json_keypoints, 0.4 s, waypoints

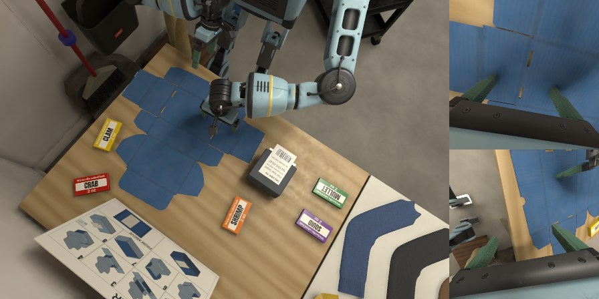R 288 -56 872, 42 0 -91, 91 0 42, 110. L 456 103 815, 0 0 -100, 0 -100 0, 110. Base. Camera 801 265 1766, -27 -10 -96, -48 88 4
{"right": {"points": [237.1, -56.3, 980.4, 228.7, -55.7, 844.2, 346.6, -56.4, 898.9]}, "left": {"points": [455.7, 103.4, 934.9, 455.7, 38.4, 814.9, 455.7, 168.3, 814.9]}, "base": [0.0, 0.0, 0.000]}

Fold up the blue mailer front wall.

{"right": {"points": [237.5, -56.5, 980.2, 229.0, -55.8, 844.0, 347.0, -56.5, 898.7]}, "left": {"points": [440.4, 104.5, 931.1, 440.3, 39.3, 811.1, 440.3, 169.3, 811.0]}, "base": [0.0, 0.2, 0.000]}
